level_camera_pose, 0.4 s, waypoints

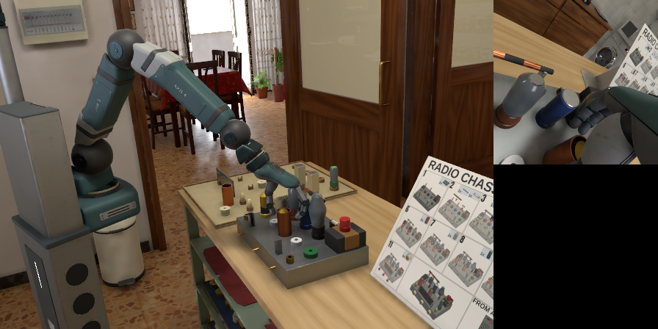R 61 493 1068, 0 100 -2, 94 -1 -33, 54, tips 15 12 124, 21 81 126, 4 82 125. Base. Camera 1422, -3 32 95, 100 8 0
R515623517500600498594499467054t500500500i500500500m500500500 B500500500

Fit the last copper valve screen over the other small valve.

R514610519500600498594499467054
